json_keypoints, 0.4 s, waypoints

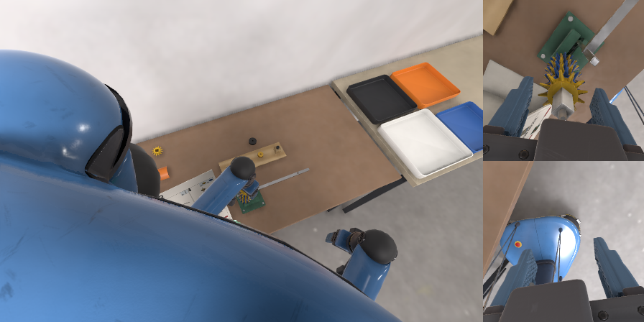R 315 -213 997, 13 1 -99, 5 -100 0, 70. L 329 161 956, 8 -2 -100, -17 -98 0, 70. Base. Camera 84 32 1747, 39 23 -89, 51 -86 0
{"right": {"points": [299.0, -213.4, 1116.2, 312.2, -167.9, 997.1, 316.8, -257.4, 997.2]}, "left": {"points": [319.5, 162.4, 1075.6, 321.2, 116.4, 956.1, 336.8, 204.6, 955.9]}, "base": [0.0, 0.0, 0.000]}

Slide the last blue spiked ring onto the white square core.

{"right": {"points": [299.1, -213.3, 1116.1, 312.3, -167.9, 997.1, 316.9, -257.3, 997.2]}, "left": {"points": [354.8, 173.8, 1113.9, 359.8, 127.5, 994.6, 372.3, 216.2, 994.3]}}
